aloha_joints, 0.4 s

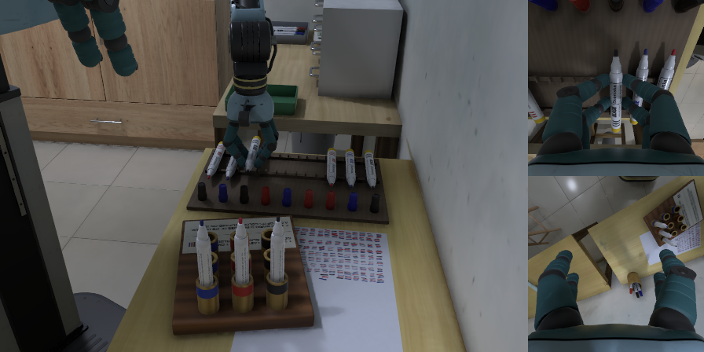R joints 92 37 -66 78 86 -115 -49, 536 -220 1137, 0 0 -100, 0 100 0, 112, tips 19 -66 131, 19 66 131, -19 66 131, -19 -66 131. L joints 64 73 -99 119 64 -64 79, 354 293 795, 1 -1 -100, -90 -44 0, 12, tips 19 14 131, 19 -14 131, -19 -14 131, -19 14 131. Torso joints 723. Base. Camera 822 -383 1241, -47 72 -51, 84 55 0
[1.111, 1.273, -1.733, 2.070, 1.125, -1.113, 1.372, 0.11, 0.019, 0.014, 0.131, 0.019, -0.014, 0.131, -0.019, -0.014, 0.131, -0.019, 0.014, 0.131, 1.609, 0.638, -1.150, 1.354, 1.501, -2.011, -0.864, 1.00, 0.019, -0.066, 0.131, 0.019, 0.066, 0.131, -0.019, 0.066, 0.131, -0.019, -0.066, 0.131, 0.723, 0.000, 0.000, 0.000]

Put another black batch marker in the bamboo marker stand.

[1.156, 1.419, -1.618, 2.187, 1.287, -0.943, 1.380, 0.00, 0.019, 0.004, 0.126, 0.019, 0.000, 0.124, -0.019, 0.002, 0.124, -0.019, -0.001, 0.124, 1.609, 0.637, -1.150, 1.353, 1.501, -2.010, -0.864, 1.00, 0.019, -0.066, 0.131, 0.019, 0.066, 0.131, -0.019, 0.066, 0.131, -0.019, -0.066, 0.131, 0.723, 0.000, 0.000, 0.000]
